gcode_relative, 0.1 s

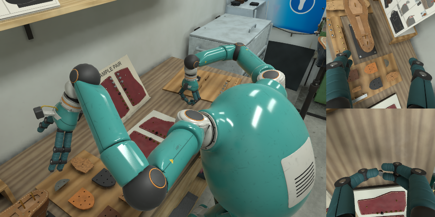R 415 -86 885, 0 -1 -100, -97 -23 0, 6, tips 0 -13 130, 12 10 130, -12 11 131. L 244 625 1130, 19 54 -82, 98 -7 19, 126, tips 0 75 145, 12 -74 147, -12 -74 147. Base. Camera -338 676 1611, 64 -50 -58, -62 -79 0

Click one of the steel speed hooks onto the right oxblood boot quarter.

T1 G91 G1 X2.6 Y26.6 Z0.7 A-0.1 B0.0 C-5.5 S5.0
